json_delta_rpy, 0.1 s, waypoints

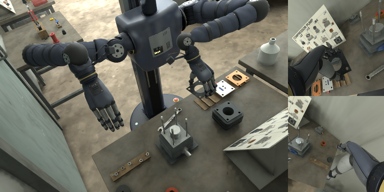R 411 -396 335, 0 0 -100, 100 0 0, 96, tips 15 -12 123, 21 106 124, 4 106 125, -13 107 122, -28 104 102. L 406 -3 172, -1 -1 -100, -100 -9 2, 82, tips 15 4 124, 21 -94 125, 4 -91 125, -13 -95 121, -27 -88 109. Base. Camera 894 -457 894, -63 25 -74, 52 84 -16

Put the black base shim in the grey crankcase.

{"right": {"position": {"x": -0.4, "y": 0.5, "z": 0.9}}, "left": {"position": {"x": 15.5, "y": -37.9, "z": 46.0}, "rotation": {"roll": -0.4, "pitch": -0.2, "yaw": -1.5}, "grip": 0.70, "thumb": {"thumb_x": 0.0, "thumb_y": -5.1, "thumb_z": 0.8}, "index": {"index_x": 0.0, "index_y": 2.3, "index_z": 0.3}, "middle": {"middle_x": 0.0, "middle_y": 2.0, "middle_z": -0.1}, "ring": {"ring_x": 0.0, "ring_y": 0.6, "ring_z": 0.1}, "little": {"little_x": -1.2, "little_y": -2.9, "little_z": -1.2}}}
